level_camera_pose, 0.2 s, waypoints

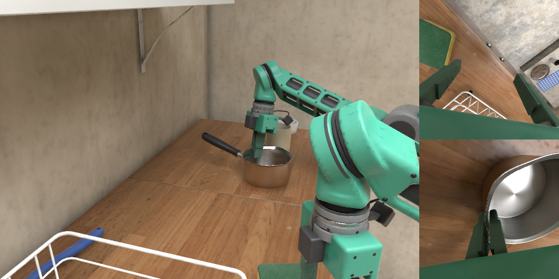R 134 447 1020, -13 97 -19, 35 -13 -93, 6. L 159 397 399, 0 100 0, 21 0 -98, 104. Base. Camera 483, 0 35 94, 100 0 0
R533612505487597481535487407006 L540599350500600500521500402104 B500500500

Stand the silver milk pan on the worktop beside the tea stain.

R533612505487597482535487407046
